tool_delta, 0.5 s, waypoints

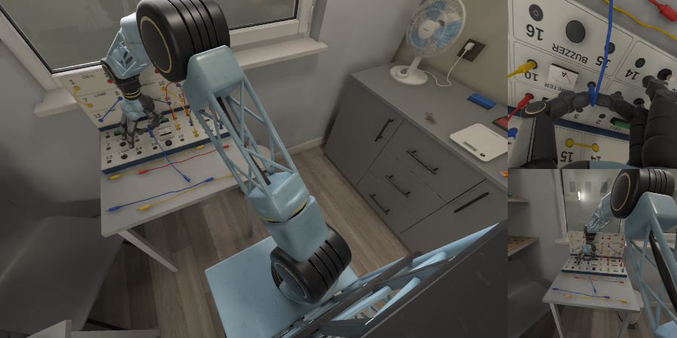R -453 623 680, -9 99 5, -71 -3 -70, 4, tips 0 -16 158, 30 95 176, 0 12 161, -30 95 176. Base. Camera 692, 0 80 60, 100 0 0

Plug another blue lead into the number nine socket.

R500500503500500500496t500507496i500500500m500488493r500500500 B500500500
